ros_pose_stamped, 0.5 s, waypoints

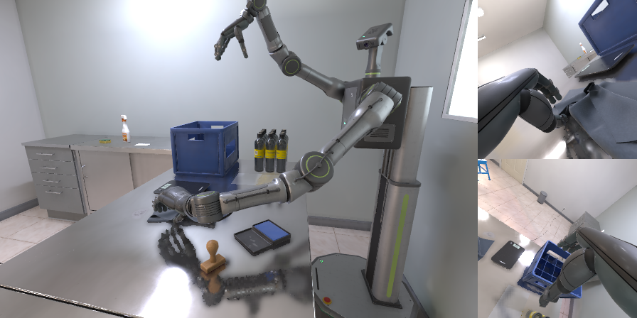R 696 140 612, 0 0 -100, 100 0 0, 114, tips 18 -13 147, 25 124 148, 5 125 149, -15 125 145, -33 123 122. L 797 596 34, 54 -29 -79, -69 38 -61, 36, tips 17 -28 148, 25 -82 149, 5 -82 149, -15 -83 145, -33 -85 130. Camera 386 1270 426, 23 -94 -25, -97 -24 -1
right_pose: {position: {x: 0.6963, y: 0.1397, z: 0.6123}, orientation: {x: -0.707, y: -0.707, z: 0.001, w: 0.000}}
right_gripper: {position: 0.1142}
right_thumb: {thumb_x: 0.0177, thumb_y: -0.0127, thumb_z: 0.1470}
right_index: {index_x: 0.0251, index_y: 0.1241, index_z: 0.1484}
right_middle: {middle_x: 0.0047, middle_y: 0.1246, middle_z: 0.1491}
right_ring: {ring_x: -0.0149, ring_y: 0.1251, ring_z: 0.1447}
right_little: {little_x: -0.0334, little_y: 0.1229, little_z: 0.1224}
left_pose: {position: {x: 0.7975, y: 0.5959, z: 0.0341}, orientation: {x: -0.482, y: 0.814, z: -0.278, w: 0.166}}
left_gripper: {position: 0.0359}
left_thumb: {thumb_x: 0.0174, thumb_y: -0.0282, thumb_z: 0.1484}
left_index: {index_x: 0.0250, index_y: -0.0817, index_z: 0.1489}
left_middle: {middle_x: 0.0049, middle_y: -0.0822, middle_z: 0.1487}
left_ring: {ring_x: -0.0148, ring_y: -0.0830, ring_z: 0.1448}
left_little: {little_x: -0.0331, little_y: -0.0855, little_z: 0.1300}

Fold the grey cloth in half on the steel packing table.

right_pose: {position: {x: 0.6964, y: 0.1398, z: 0.6123}, orientation: {x: -0.707, y: -0.707, z: 0.001, w: 0.000}}
left_pose: {position: {x: 0.8012, y: 0.5944, z: 0.0363}, orientation: {x: -0.482, y: 0.814, z: -0.279, w: 0.165}}
left_gripper: {position: 0.0354}
left_thumb: {thumb_x: 0.0183, thumb_y: -0.0289, thumb_z: 0.1475}
left_index: {index_x: 0.0250, index_y: -0.0821, index_z: 0.1486}
left_ring: {ring_x: -0.0149, ring_y: -0.0833, ring_z: 0.1448}
left_little: {little_x: -0.0331, little_y: -0.0853, little_z: 0.1300}
